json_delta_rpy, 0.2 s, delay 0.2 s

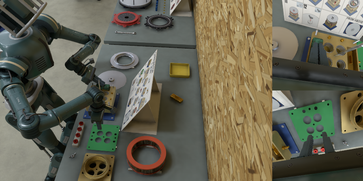R 459 -270 951, 0 0 -100, 0 -100 0, 26. L 409 44 944, 76 0 -65, 0 -100 0, 2. Base. Camera 743 -1135 2019, -8 72 -68, 99 10 -1

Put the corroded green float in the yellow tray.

{"left": {"position": {"x": -0.1, "y": 0.1, "z": 10.6}, "grip": 0.03}}
